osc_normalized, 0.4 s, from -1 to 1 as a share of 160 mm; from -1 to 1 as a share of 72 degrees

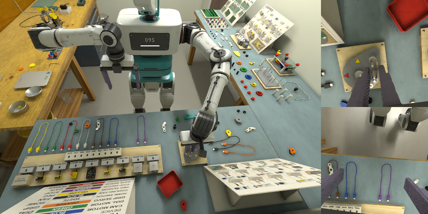R 350 -130 253, 0 0 -100, 0 100 0, 128. L 624 190 97, 0 0 -100, 8 -100 0, 19. Base. Camera 865 25 782, -59 4 -81, 3 100 2

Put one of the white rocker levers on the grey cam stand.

[0.000, 0.000, 0.000, 0.000, 0.000, 0.000, -1.00, -0.002, 0.002, -0.305, 0.000, 0.000, 0.000, 1.00, 0.000, 0.000, 0.000]
